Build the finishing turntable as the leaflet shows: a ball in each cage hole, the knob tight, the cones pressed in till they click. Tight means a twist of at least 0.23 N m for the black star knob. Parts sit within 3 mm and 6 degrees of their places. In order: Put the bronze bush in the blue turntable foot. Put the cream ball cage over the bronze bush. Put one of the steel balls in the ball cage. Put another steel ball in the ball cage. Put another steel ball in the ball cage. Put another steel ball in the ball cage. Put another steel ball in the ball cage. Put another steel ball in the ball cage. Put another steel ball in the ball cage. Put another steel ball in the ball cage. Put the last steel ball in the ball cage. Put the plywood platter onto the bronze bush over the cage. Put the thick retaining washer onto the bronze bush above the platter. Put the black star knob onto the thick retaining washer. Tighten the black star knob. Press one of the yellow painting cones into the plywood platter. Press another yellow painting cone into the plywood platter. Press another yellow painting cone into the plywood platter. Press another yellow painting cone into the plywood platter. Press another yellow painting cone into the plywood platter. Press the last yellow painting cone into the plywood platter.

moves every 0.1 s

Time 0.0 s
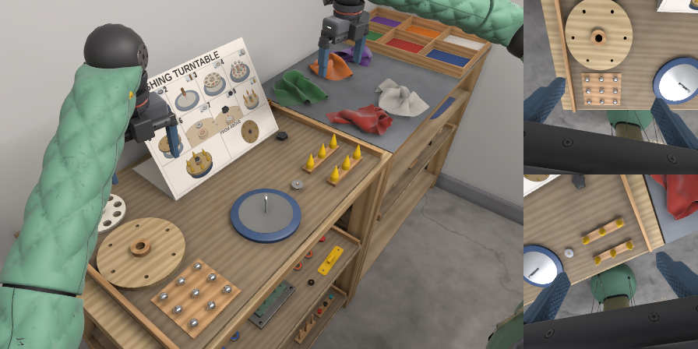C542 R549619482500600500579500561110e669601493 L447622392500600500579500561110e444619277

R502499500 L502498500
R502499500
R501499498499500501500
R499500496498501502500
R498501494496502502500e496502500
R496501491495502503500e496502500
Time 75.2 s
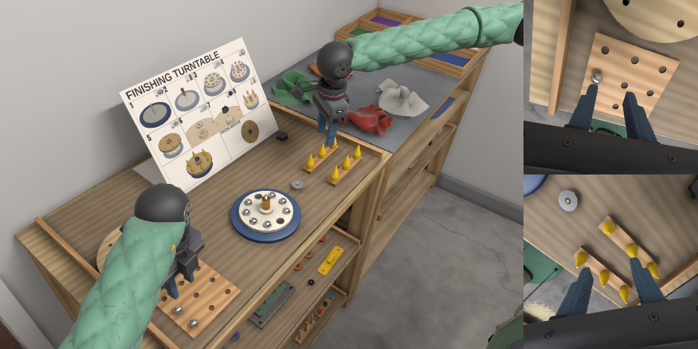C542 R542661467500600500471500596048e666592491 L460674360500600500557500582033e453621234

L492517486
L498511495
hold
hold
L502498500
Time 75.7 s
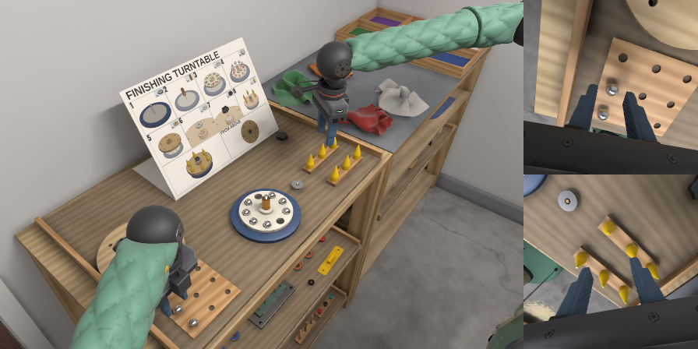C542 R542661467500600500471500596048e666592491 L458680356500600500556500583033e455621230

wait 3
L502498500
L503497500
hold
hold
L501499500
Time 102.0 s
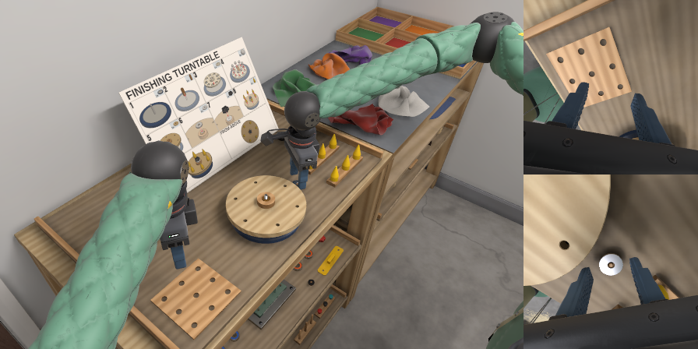C542 R524682448500600500471500596048e642601489 L460661373499600500471500596055e448619248

R501508500
R501508499
R501506499
hold
hold
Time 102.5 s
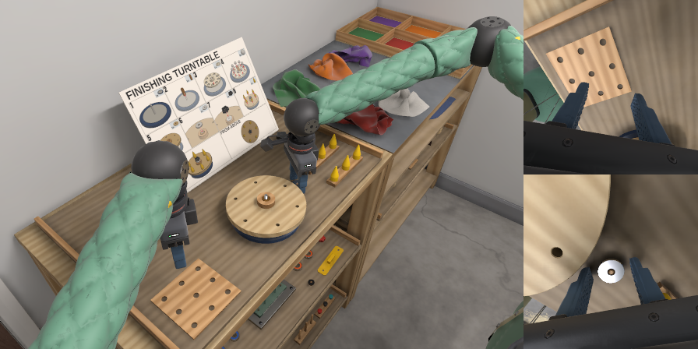C542 R524687448500600500471500596048e641604489 L460661373499600500471500596055e448620248

R502498500500500500460
R502498500500500500460
R501498500500500500460
R501499500500500500469
R501498500
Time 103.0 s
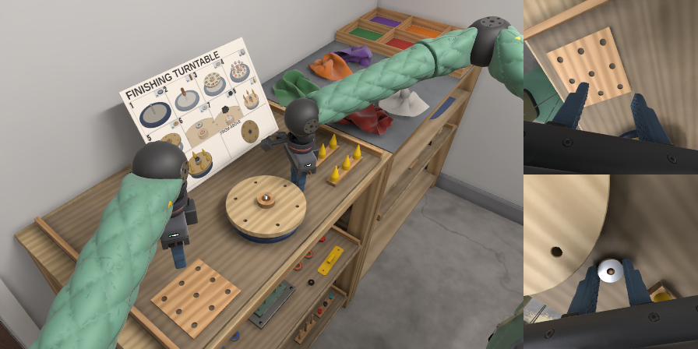C542 R524686448500600500471500596031e641604489 L460661373499600500471500596055e448620248

R502493500
R501485498
R496471493
R489461486e483483494
R481462475e472482490
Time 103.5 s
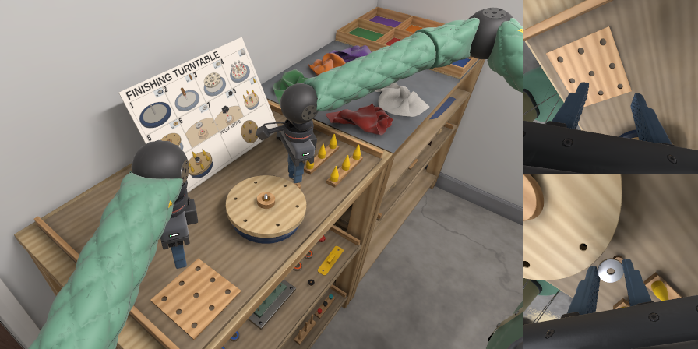C542 R522676445500600500471500596031e639598488 L460661373499600500471500596055e448619248

R475468467e464487487
R471475463e458491484
R469479462e456493482
R472492465e459501483
R479505472e466510486
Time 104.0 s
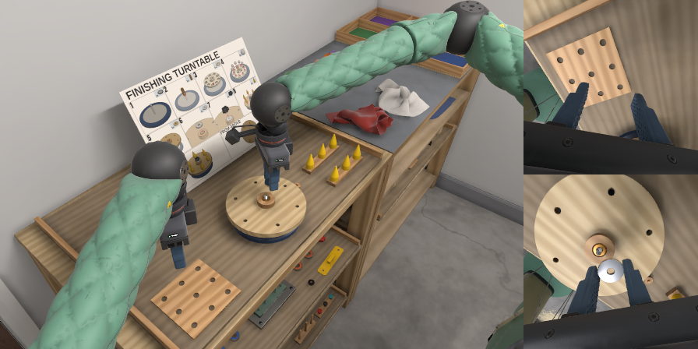C542 R505665425501600500471500596031e619591480 L460661373499600500471500596055e448620249

R489509483e478511491
R498508495e490508496
R501503501e496507499
R502500500500500501500
hold
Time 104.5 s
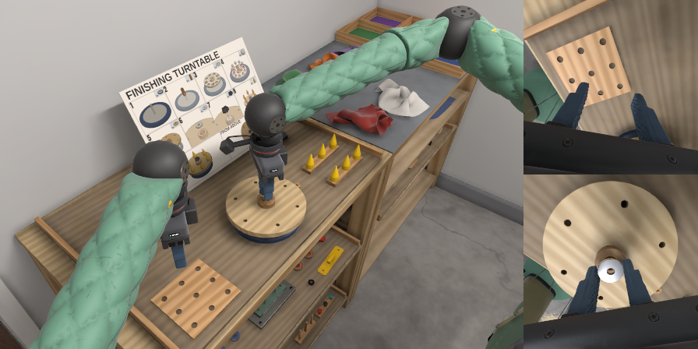C542 R503668422500600500471500596031e615594478 L460661373499600500471500596055e448620249

hold
hold
hold
R502501500
R503503500
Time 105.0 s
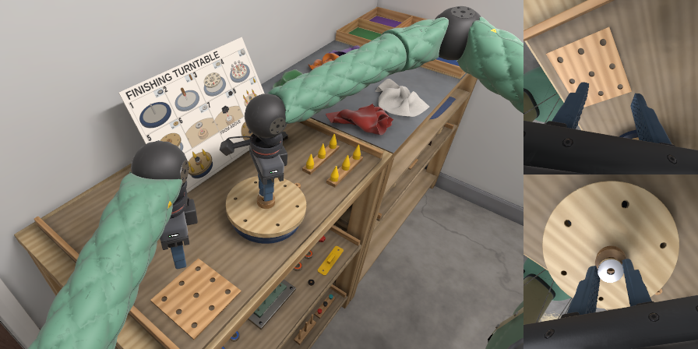C542 R503669422500600500471500596031e615594478 L460661373499600500471500596055e448620248

R503505500
R502506500
R501504500
hold
hold
R502498499
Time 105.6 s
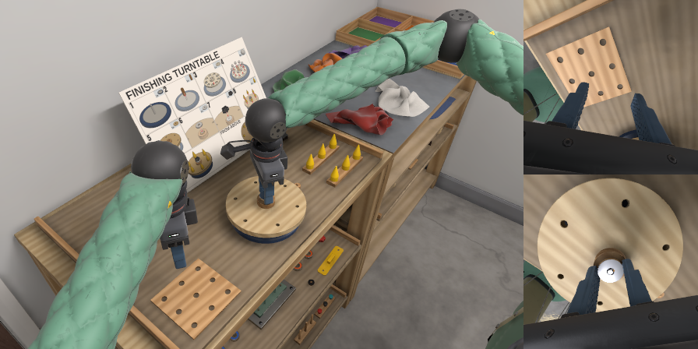C542 R503671422500600500471500596031e615596478 L460661373499600500471500596055e448620249

hold
hold
R501501500
R501503500500500500515
R501502500500500500512
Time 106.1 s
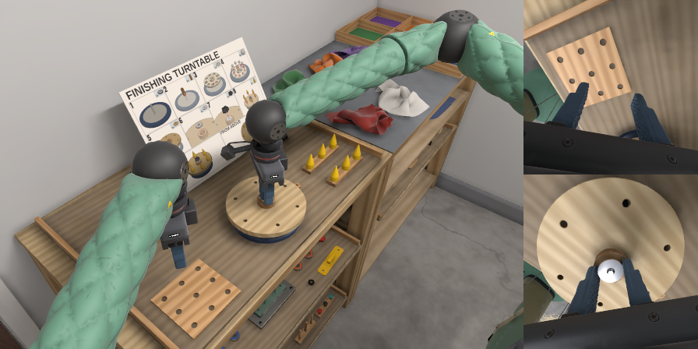C542 R503672422500600500471500596031e615596478 L460661373499600500471500596055e448620249

hold
hold
R502497499
R502491499
R502483502
